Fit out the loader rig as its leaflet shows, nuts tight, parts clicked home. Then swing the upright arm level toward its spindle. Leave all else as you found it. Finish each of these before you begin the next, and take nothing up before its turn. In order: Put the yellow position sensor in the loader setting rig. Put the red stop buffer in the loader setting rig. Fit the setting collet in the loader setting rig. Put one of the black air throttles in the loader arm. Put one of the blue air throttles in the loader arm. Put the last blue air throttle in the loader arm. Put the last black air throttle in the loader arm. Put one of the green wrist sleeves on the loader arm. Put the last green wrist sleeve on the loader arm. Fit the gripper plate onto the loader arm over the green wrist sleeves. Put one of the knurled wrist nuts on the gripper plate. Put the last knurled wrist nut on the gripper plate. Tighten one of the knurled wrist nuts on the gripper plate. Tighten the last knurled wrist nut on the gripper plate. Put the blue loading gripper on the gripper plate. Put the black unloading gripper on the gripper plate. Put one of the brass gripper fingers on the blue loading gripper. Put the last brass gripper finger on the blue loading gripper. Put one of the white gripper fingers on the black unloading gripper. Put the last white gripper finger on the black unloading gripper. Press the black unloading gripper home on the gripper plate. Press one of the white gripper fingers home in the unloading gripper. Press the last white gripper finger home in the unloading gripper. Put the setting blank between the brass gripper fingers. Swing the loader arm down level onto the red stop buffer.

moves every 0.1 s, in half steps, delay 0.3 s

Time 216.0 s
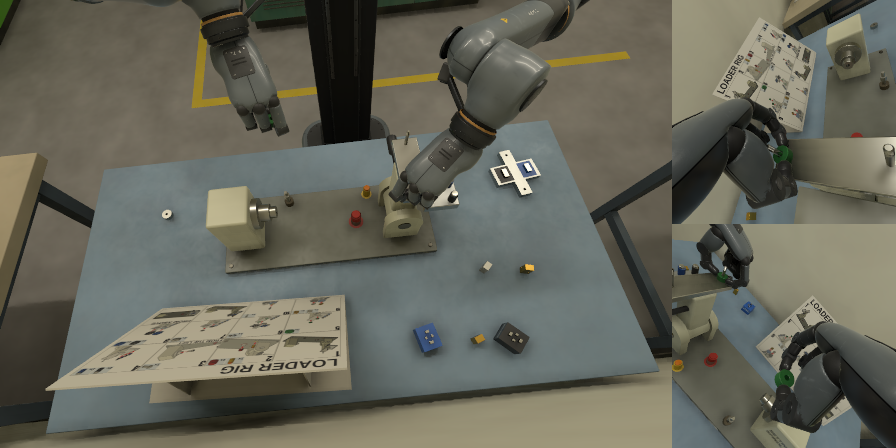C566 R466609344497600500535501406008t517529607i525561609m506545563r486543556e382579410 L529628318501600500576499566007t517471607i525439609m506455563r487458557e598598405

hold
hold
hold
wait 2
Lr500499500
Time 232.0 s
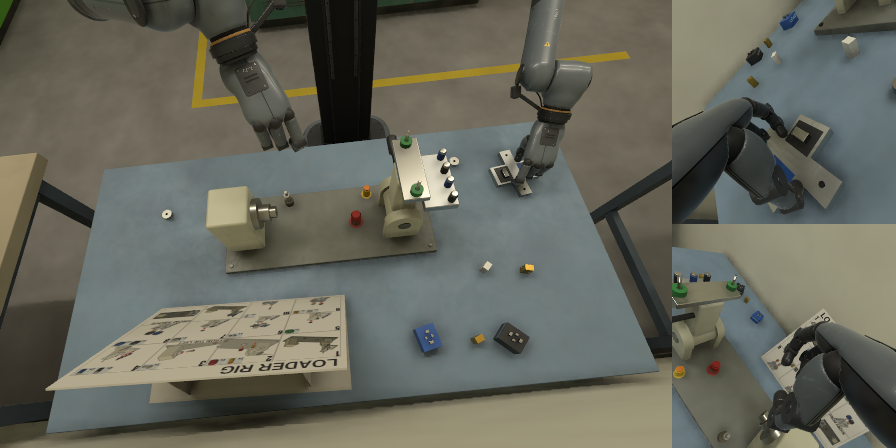C566 R471611338498600500545501411018t517522608i526570609m506544575r487540567e386582404 L606682361500600498520501598036t516490620i527419617m506456568r487460560e615608471

hold
Lt501485498m500499498r500499499
hold
hold
hold
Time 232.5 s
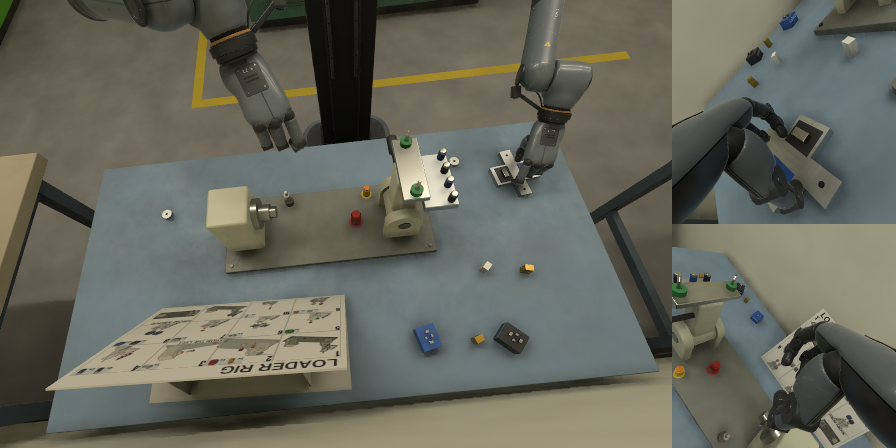C566 R471611338498600500545501411018t517522608i526570609m506544575r487540567e386582404 L606682361500600498520502598037t516490619i527418617m506456564r487458557e615608471

hold
Lt501487498i499511498r500499499
Lt502490501i500506503m500500501r500499500
Lt501502504i501493508m500501504r500500502
L500502500t501515504i502482507m500502507r500501505
Lt501522501i502478503m500501508r500501505
Lm500500507r500501505
Lm500499505r500501505
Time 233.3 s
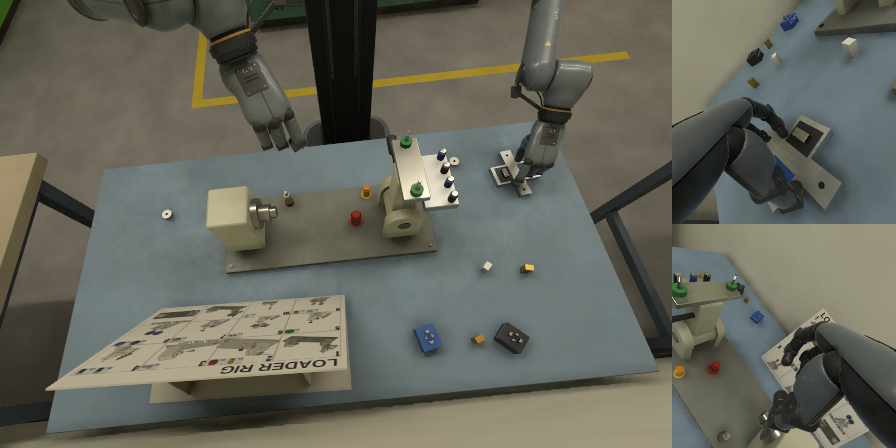C566 R471611338498600500545501411018t517522608i526570609m506544575r487540567e386582404 L606682361500600498520502598041t516492622i527413623m506456566r487458558e615607471

Li500499500r500501504
Lr500501503
Lt500497501i499508501
L500500500t500491501i499510501
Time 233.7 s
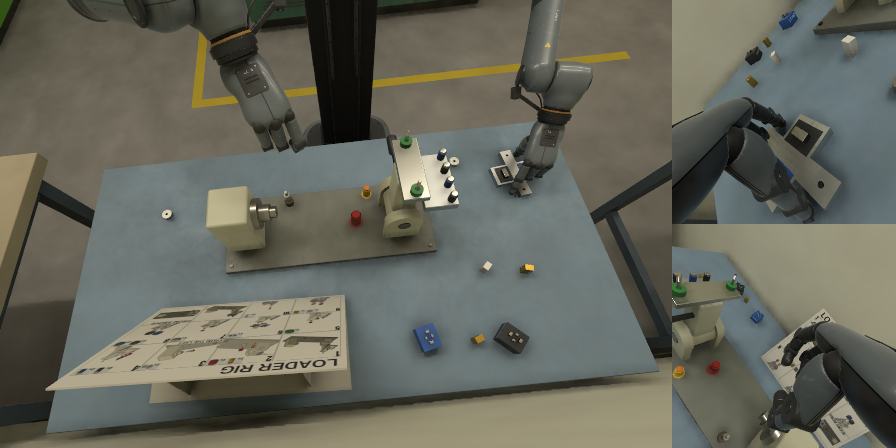C566 R471611338498600500545501411018t517522608i526570609m506544575r487540567e386582404 L606683361500600499520501598070t517512622i529395624m506456574r487459565e615608471

L499500502t500497501i500502500
Lt500498501
Lt500497500i500501499
Lt500491501i499507501m500500499r500500499
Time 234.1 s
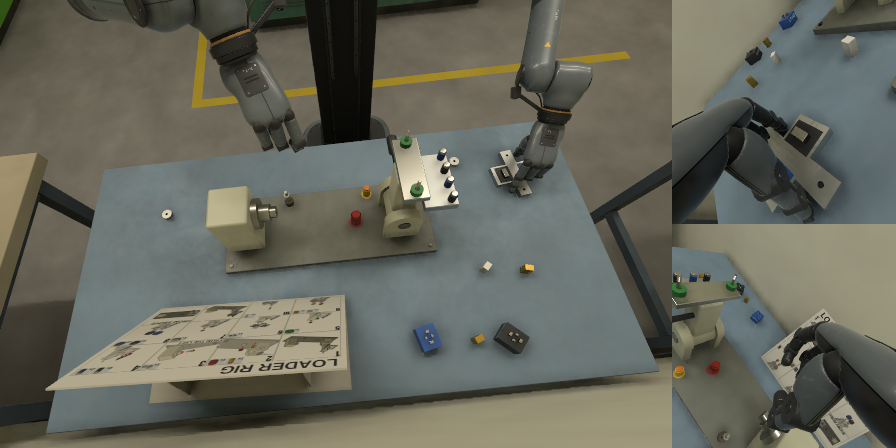C566 R471611338498600500545501411018t517522608i526570609m506544575r487540567e386582404 L606683361500600499520501598060t517507623i528404626m506456575r487460567e615607471

Lt500499500i500501500m500501500r500499500
Lt500500499i500499500m500500501r500500501
Lt500501500i500499500m500500501r500500501
hold
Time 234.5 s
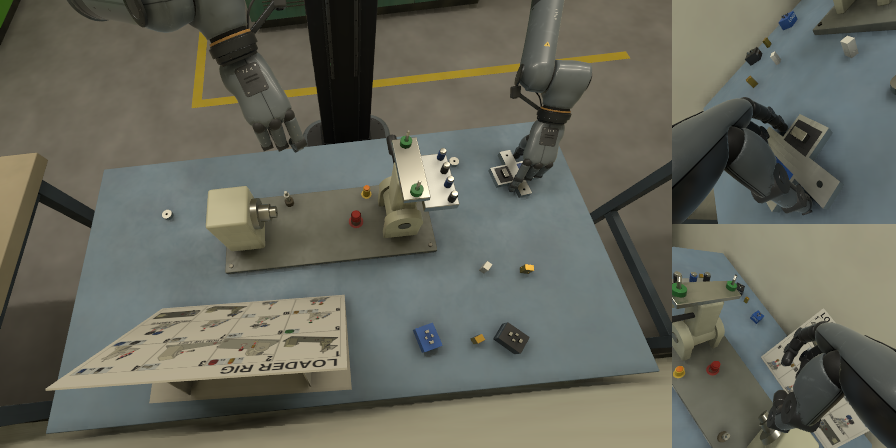C566 R471611338498600500545501411018t517522608i526570609m506544575r487540567e386582404 L606683362500600499520501598054t517502624i528406625m506456575r487460566e615607471

L500502500
L500502500500498500500
L498502499
L498502499
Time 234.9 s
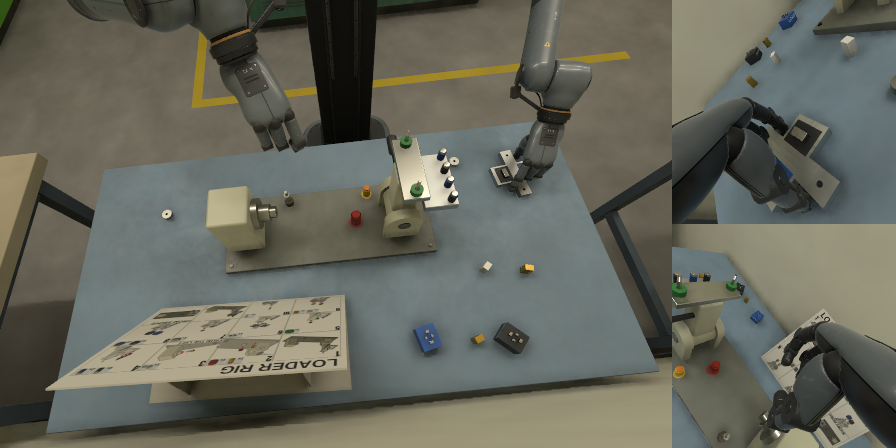C566 R471611338498600500545501411018t517522608i526570609m506544575r487540567e386582404 L606683362500600499520501598056t517503624i528404625m506456575r487460567e615608471

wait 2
Lt500498500i500502500
Lt500497500i500503500
Lt500496500i500503500
Lt500496500i500503500
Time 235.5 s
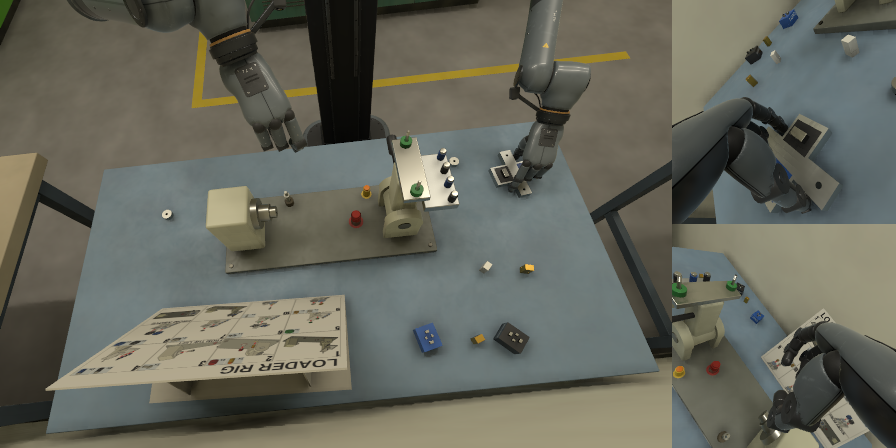C566 R471611338498600500545501411018t517522608i526570609m506544575r487540567e386582404 L606683361500600499519501598055t517503624i528407625m506456575r487460567e615608471

L500502500t500496500i500503500
Lt500495500i500503500
Lt500495500i500503500
Lt500494500i500503499
Lt500494500i500503499
Lt500494500i499504500
Lt500494500i500501500
Lt501494500
Lt501494500
